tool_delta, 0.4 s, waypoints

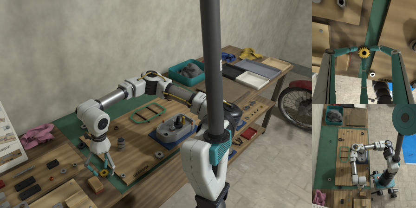R -207 856 714, 0 100 0, 90 0 43, 47, tips 0 -30 200, 26 15 200, -26 15 200. Base. Camera 872, 2 56 83, 100 -3 0

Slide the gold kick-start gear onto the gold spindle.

R499503504500499490499t500500500i500500500m500500500 B500500500
